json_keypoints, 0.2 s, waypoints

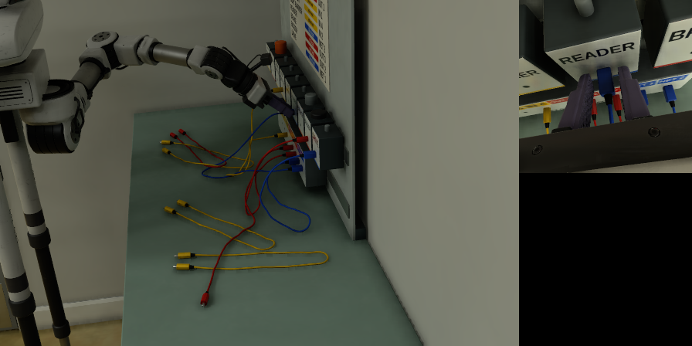R 818 104 193, 76 -1 -64, -1 -100 0, 28. Base. Camera 531 -1659 871, 10 90 -43, 99 -14 -6
{"arm": {"points": [726.3, 104.3, 270.6, 818.1, 127.6, 193.2, 817.8, 79.7, 193.3]}, "base": [0.0, 0.0, 0.000]}

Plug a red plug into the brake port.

{"arm": {"points": [719.2, 104.2, 274.1, 811.0, 127.4, 196.7, 810.7, 79.5, 196.8]}, "base": [0.2, 0.0, 0.000]}
